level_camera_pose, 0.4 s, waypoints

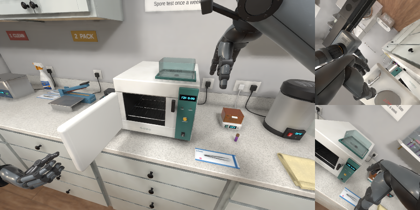R 176 111 352, 0 100 0, 24 0 97, 96, tips 17 -13 122, 29 106 124, 6 107 125, -18 107 121. L -361 400 289, 73 -18 66, -67 0 74, 51, tips 17 -14 124, 27 -81 124, 6 -81 125, -16 -81 121. Camera 1434, 0 50 87, 100 0 0
R544528338500600500524500597096t500500500i500500500m500500500r500500500 L410600322573482566433500574051t500500500i500500500m500500500r500500500

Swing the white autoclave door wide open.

L407599317568482572427500569051i500501500m500501500r500501500
